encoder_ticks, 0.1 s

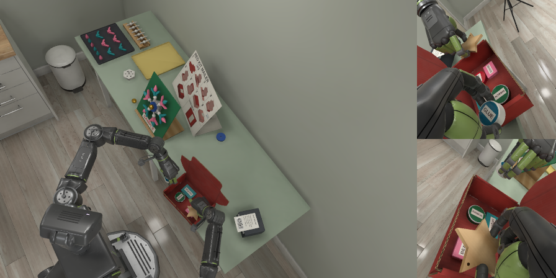R joints 94 35 -97 83 122 -61 -52, 510 -81 959, -1 0 -100, -1 100 0, 27, tips 16 18 107, 17 76 107, 6 45 65, -10 42 58, -22 41 53. L joints 91 48 -86 96 114 -65 -40, 478 133 985, 0 0 -100, -11 99 0, 33, tips 16 -23 125, 24 -71 125, 7 -72 125, -10 -43 56, -22 -42 51. Torso joints 396. Base. Camera 224 -346 2444, 34 34 -88, 82 -57 10
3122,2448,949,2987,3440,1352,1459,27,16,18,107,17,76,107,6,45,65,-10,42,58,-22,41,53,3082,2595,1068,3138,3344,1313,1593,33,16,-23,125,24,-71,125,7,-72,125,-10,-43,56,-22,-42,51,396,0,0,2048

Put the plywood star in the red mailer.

3100,2379,969,2897,3453,1314,1393,12,16,21,106,17,71,107,6,45,64,-11,42,57,-22,41,52,3082,2595,1068,3139,3344,1313,1593,18,16,-35,122,23,-66,125,7,-65,123,-11,-43,56,-21,-42,51,396,0,0,2048
